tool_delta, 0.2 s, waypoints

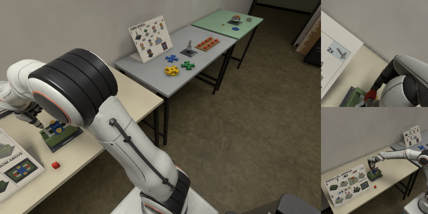R -585 592 432, 0 100 3, -74 -2 67, 5, tips 21 48 176, 22 85 178, 10 64 89, -14 60 79, -31 59 72. Base. Camera 756, 0 74 67, 100 0 0

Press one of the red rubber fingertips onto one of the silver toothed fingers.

R499501503501499502495t502518494i503483494m500500500r500500500l501500500
